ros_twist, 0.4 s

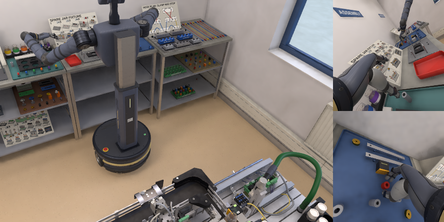R 601 -315 32, 0 0 -100, 88 -48 0, 34, tips 15 23 124, 24 71 125, 6 72 125, -10 40 66, -21 39 59. L 581 328 143, 15 -48 -86, -25 83 -50, 96, tips 15 12 123, 21 -106 124, 4 -106 125, -13 -107 122, -28 -104 102. Base. Camera -1597 701 1247, 61 -45 -65, -53 -84 8

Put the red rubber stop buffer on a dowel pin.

right_twist: {linear: {x: -0.001, y: -0.001, z: -0.020}, angular: {x: 0.00, y: 0.00, z: -0.08}}
right_gripper: {position: 0.034}
right_thumb: {thumb_x: 0.000, thumb_y: 0.000, thumb_z: 0.000}
right_index: {index_x: 0.000, index_y: 0.000, index_z: 0.000}
right_middle: {middle_x: 0.000, middle_y: 0.000, middle_z: 0.000}
right_ring: {ring_x: 0.000, ring_y: 0.000, ring_z: 0.000}
right_little: {little_x: 0.000, little_y: 0.000, little_z: 0.000}
left_twist: {linear: {x: 0.000, y: 0.000, z: 0.000}, angular: {x: 0.00, y: 0.00, z: 0.00}}
left_gripper: {position: 0.096}
left_thumb: {thumb_x: 0.000, thumb_y: 0.000, thumb_z: 0.000}
left_index: {index_x: 0.000, index_y: 0.000, index_z: 0.000}
left_middle: {middle_x: 0.000, middle_y: 0.000, middle_z: 0.000}
left_ring: {ring_x: 0.000, ring_y: 0.000, ring_z: 0.000}
left_little: {little_x: 0.000, little_y: 0.000, little_z: 0.000}
cmd_vel: {linear: {x: 0.000, y: 0.000}, angular: {z: 0.000}}
